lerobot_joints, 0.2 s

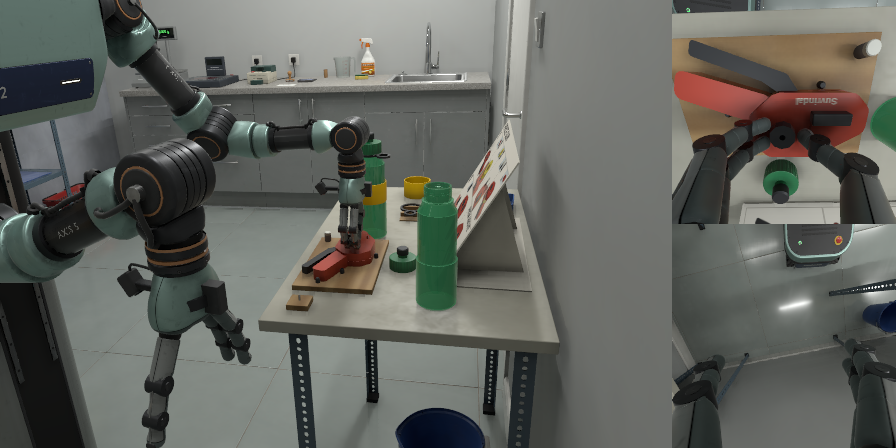R joints 27 0 88 0 -115 -90, 544 -237 163, 0 0 -100, 0 100 0, 126, tips 0 -75 146, 12 74 147, -12 74 147. L joints 12 30 82 29 -95 -90, 475 436 63, 0 0 -100, -8 100 0, 29, tips 0 23 145, 12 -22 146, -12 -23 147. Torso joints 835. Base. Camera 884 -638 536, -36 86 -36, 93 37 -5
{"right_j1.pos": 27.2, "right_j2.pos": 0.0, "right_j3.pos": 87.8, "right_j4.pos": -0.1, "right_j5.pos": -114.9, "right_j6.pos": -90.0, "right_grip.pos": 100, "right_thumb_x.pos": 0.0, "right_thumb_y.pos": -74.9, "right_thumb_z.pos": 145.6, "right_index_x.pos": 11.5, "right_index_y.pos": 73.6, "right_index_z.pos": 146.7, "right_middle_x.pos": -11.5, "right_middle_y.pos": 73.6, "right_middle_z.pos": 146.7, "left_j1.pos": 12.1, "left_j2.pos": 29.7, "left_j3.pos": 81.6, "left_j4.pos": 28.8, "left_j5.pos": -94.6, "left_j6.pos": -89.6, "left_grip.pos": 23, "left_thumb_x.pos": 0.0, "left_thumb_y.pos": 23.5, "left_thumb_z.pos": 145.1, "left_index_x.pos": 11.5, "left_index_y.pos": -22.4, "left_index_z.pos": 146.5, "left_middle_x.pos": -11.5, "left_middle_y.pos": -22.6, "left_middle_z.pos": 146.7, "t1.pos": 835.3, "forward.pos": 0.0, "left.pos": 0.0, "turn_left.pos": 0.0}

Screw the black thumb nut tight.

{"right_j1.pos": 27.2, "right_j2.pos": 0.0, "right_j3.pos": 87.8, "right_j4.pos": -0.1, "right_j5.pos": -114.9, "right_j6.pos": -90.0, "right_grip.pos": 100, "right_thumb_x.pos": 0.0, "right_thumb_y.pos": -74.9, "right_thumb_z.pos": 145.6, "right_index_x.pos": 11.5, "right_index_y.pos": 73.6, "right_index_z.pos": 146.8, "right_middle_x.pos": -11.5, "right_middle_y.pos": 73.6, "right_middle_z.pos": 146.8, "left_j1.pos": 12.2, "left_j2.pos": 29.6, "left_j3.pos": 81.7, "left_j4.pos": 28.8, "left_j5.pos": -95.0, "left_j6.pos": -63.6, "left_grip.pos": 23, "left_thumb_x.pos": 0.0, "left_thumb_y.pos": 23.6, "left_thumb_z.pos": 145.0, "left_index_x.pos": 11.5, "left_index_y.pos": -22.5, "left_index_z.pos": 146.4, "left_middle_x.pos": -11.5, "left_middle_y.pos": -22.7, "left_middle_z.pos": 146.7, "t1.pos": 835.3, "forward.pos": 0.0, "left.pos": 0.0, "turn_left.pos": 0.0}
